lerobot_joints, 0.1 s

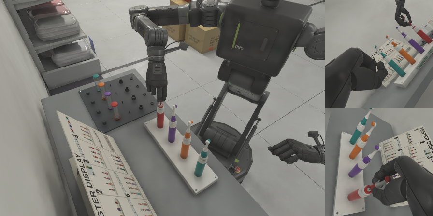R joints 74 64 -67 123 74 -61 19, 439 -187 197, 4 3 -100, 77 64 5, 5, tips 15 37 123, 24 57 125, 6 57 125, -10 43 56, -22 42 51. L joints 14 83 -51 111 29 38 19, 387 249 118, 55 -57 -61, -25 58 -77, 0, tips 35 -65 102, 21 -42 64, 6 -40 64, -10 -38 59, -22 -37 55. Torso joints 274. Base. Camera 916 159 741, -57 -40 -72, -59 80 2
{"right_j1.pos": 73.7, "right_j2.pos": 64.0, "right_j3.pos": -67.0, "right_j4.pos": 122.5, "right_j5.pos": 73.7, "right_j6.pos": -61.2, "right_j7.pos": 18.6, "right_grip.pos": 5, "right_thumb_x.pos": 14.8, "right_thumb_y.pos": 36.6, "right_thumb_z.pos": 123.4, "right_index_x.pos": 24.1, "right_index_y.pos": 56.7, "right_index_z.pos": 125.2, "right_middle_x.pos": 5.8, "right_middle_y.pos": 57.0, "right_middle_z.pos": 125.0, "right_ring_x.pos": -9.7, "right_ring_y.pos": 43.4, "right_ring_z.pos": 55.7, "right_little_x.pos": -21.8, "right_little_y.pos": 42.0, "right_little_z.pos": 51.1, "left_j1.pos": 13.5, "left_j2.pos": 82.9, "left_j3.pos": -50.9, "left_j4.pos": 111.0, "left_j5.pos": 29.4, "left_j6.pos": 38.5, "left_j7.pos": 18.8, "left_grip.pos": 0, "left_thumb_x.pos": 34.7, "left_thumb_y.pos": -65.1, "left_thumb_z.pos": 102.2, "left_index_x.pos": 20.7, "left_index_y.pos": -42.2, "left_index_z.pos": 63.7, "left_middle_x.pos": 5.8, "left_middle_y.pos": -39.8, "left_middle_z.pos": 64.2, "left_ring_x.pos": -9.9, "left_ring_y.pos": -37.7, "left_ring_z.pos": 58.8, "left_little_x.pos": -22.1, "left_little_y.pos": -37.4, "left_little_z.pos": 54.9, "t1.pos": 274.5, "forward.pos": 0.0, "left.pos": 0.0, "turn_left.pos": 0.0}

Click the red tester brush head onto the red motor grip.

{"right_j1.pos": 73.4, "right_j2.pos": 63.9, "right_j3.pos": -67.1, "right_j4.pos": 122.5, "right_j5.pos": 73.3, "right_j6.pos": -60.9, "right_j7.pos": 18.7, "right_grip.pos": 0, "right_thumb_x.pos": 14.6, "right_thumb_y.pos": 47.4, "right_thumb_z.pos": 119.6, "right_index_x.pos": 22.1, "right_index_y.pos": 49.7, "right_index_z.pos": 122.2, "right_middle_x.pos": 6.3, "right_middle_y.pos": 50.9, "right_middle_z.pos": 122.0, "right_ring_x.pos": -9.9, "right_ring_y.pos": 43.6, "right_ring_z.pos": 55.5, "right_little_x.pos": -21.4, "right_little_y.pos": 42.0, "right_little_z.pos": 51.1, "left_j1.pos": 13.5, "left_j2.pos": 82.9, "left_j3.pos": -50.9, "left_j4.pos": 111.0, "left_j5.pos": 29.4, "left_j6.pos": 38.5, "left_j7.pos": 18.8, "left_grip.pos": 0, "left_thumb_x.pos": 34.7, "left_thumb_y.pos": -64.9, "left_thumb_z.pos": 101.4, "left_index_x.pos": 20.8, "left_index_y.pos": -42.1, "left_index_z.pos": 63.7, "left_middle_x.pos": 5.8, "left_middle_y.pos": -39.8, "left_middle_z.pos": 64.1, "left_ring_x.pos": -10.0, "left_ring_y.pos": -37.7, "left_ring_z.pos": 58.7, "left_little_x.pos": -21.7, "left_little_y.pos": -37.1, "left_little_z.pos": 54.9, "t1.pos": 274.5, "forward.pos": -0.1, "left.pos": 0.0, "turn_left.pos": 0.0}
